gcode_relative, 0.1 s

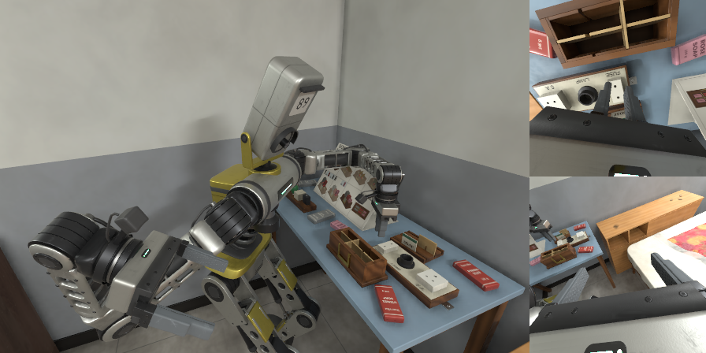R 179 -434 339, 80 38 -46, 46 -88 6, 110. L 385 173 112, 0 0 -100, -35 93 0, 23. Base. Camera 382 -630 628, -44 81 -38, 89 46 -5

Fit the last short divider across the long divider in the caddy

T2 G91 G1 X24.3 Y11.0 Z0.9 A0.0 B0.1 C-8.9 S23.0
